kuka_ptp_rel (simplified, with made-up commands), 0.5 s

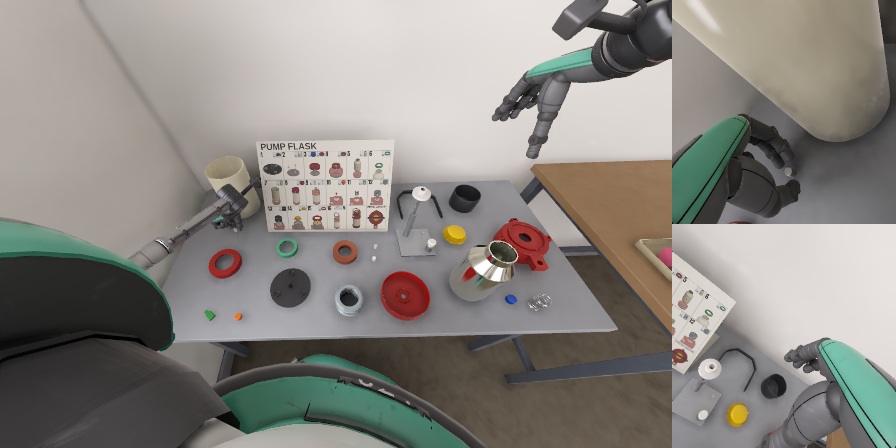R joints 70 37 -40 100 56 -92 23, 559 -149 1124, 1 0 -100, 94 33 1, 96, tips 15 -12 123, 21 106 124, 4 106 125, -13 107 122, -28 104 102. L joints 13 47 -19 78 12 -77 94, 438 527 728, 0 -1 -100, -15 -99 1, 21, tips 15 -30 124, 23 -66 125, 6 -65 125, -10 -40 65, -21 -39 59. Torso joints 295. Base. Head 19 48. Camera 106 26 1343, 57 22 -79, 32 -95 -2

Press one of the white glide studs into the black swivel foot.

L: PTP_REL {A1 0.42, A2 -0.83, A3 -0.40, A4 -1.69, A5 -0.66, A6 1.16, A7 0.03}
L: GRIP(24.5)
L: SET_ring({ring_x 0.0, ring_y 1.0, ring_z 0.5})
